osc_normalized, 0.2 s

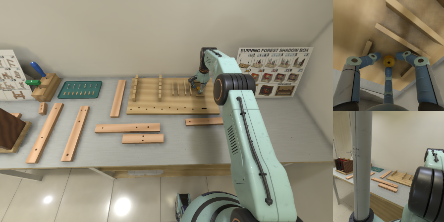R 689 30 34, 0 0 -100, 100 5 0, 40, tips 0 -28 146, 24 14 147, -24 14 147. Base. Camera 40 213 742, 54 3 -84, 5 -100 0

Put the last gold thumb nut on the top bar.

[0.000, 0.006, 0.006, 0.000, 0.000, 0.000, 0.43, 0.000, 0.000, 0.000, 0.000, 0.000, 0.000, 0.000, 0.000, 0.000, 0.000, 0.000, 0.000]
